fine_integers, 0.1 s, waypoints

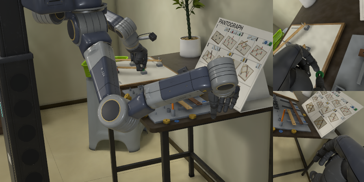R 354 -472 128, 6 31 -95, 70 66 26, 20, tips 15 30 124, 21 64 126, 4 64 125, -12 65 122, -28 67 109. L 441 175 78, 1 1 -100, -72 -69 -1, 4, tips 18 -33 107, 18 -60 108, 6 -45 65, -10 -41 58, -22 -41 52. Base. Camera -366 -1489 629, 40 86 -33, 90 -44 -6
35422,-47246,12810,-11737,-28077,-4771,1954,1505,2963,12432,2099,6406,12553,404,6429,12550,-1245,6481,12178,-2770,6726,10894,44125,17508,7817,-28826,12261,-110,441,1760,-3263,10664,1811,-5950,10799,617,-4459,6486,-1030,-4134,5781,-2182,-4146,5188,0,0,0

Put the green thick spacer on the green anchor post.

35412,-47233,12813,-11748,-28099,-4681,1954,1497,2878,12393,2098,6378,12530,406,6496,12509,-1248,6529,12180,-2762,6740,10886,44079,22925,7898,-28974,11933,-26,0,1773,-3681,10525,1857,-5478,10597,618,-4461,6477,-1055,-4152,5767,-2120,-4051,5285,6,-40,-2
